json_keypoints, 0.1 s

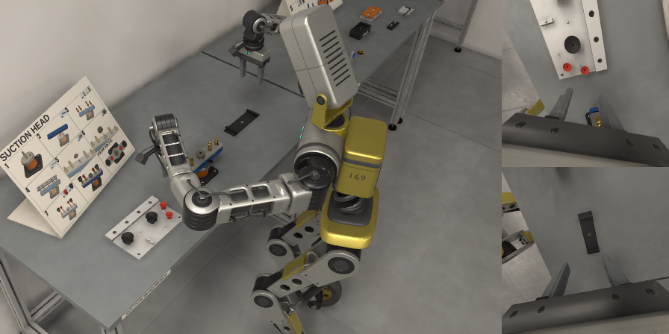R 341 -298 1053, 0 0 -100, 93 -37 0, 60. L 469 164 960, 0 -1 -100, 67 -74 0, 47. Base. Camera 3 1228 2118, 15 -71 -69, -97 -25 5
{"right": {"points": [341.5, -298.9, 1172.8, 304.2, -283.7, 1052.9, 378.3, -312.9, 1052.6]}, "left": {"points": [469.4, 165.0, 1080.3, 491.8, 139.4, 960.5, 446.9, 189.0, 960.2]}, "base": [0.0, 0.0, 0.000]}

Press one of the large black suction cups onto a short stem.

{"right": {"points": [341.5, -298.7, 1172.8, 304.2, -283.6, 1052.9, 378.4, -312.8, 1052.7]}, "left": {"points": [478.5, 195.0, 1070.3, 504.7, 173.2, 950.5, 452.5, 215.2, 950.2]}, "base": [0.1, 0.1, 0.000]}
